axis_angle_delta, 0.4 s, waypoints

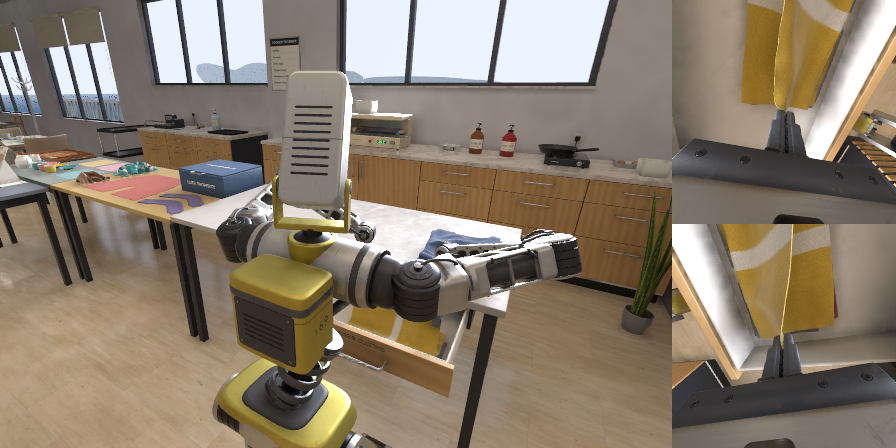R 365 -209 813, -15 2 -99, 99 0 -15, 2. L 375 44 821, -15 -1 -99, -99 0 15, 2. Base. Camera -493 -358 1448, 81 46 -37, 50 -87 1

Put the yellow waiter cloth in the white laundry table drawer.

right position: 1.7 0.0 -1.9; rotation: -0.11 0.99 0.00 1.3; gripper: 0.1
left position: 2.0 0.0 -2.3; rotation: -0.22 0.98 -0.01 1.7; gripper: 0.0
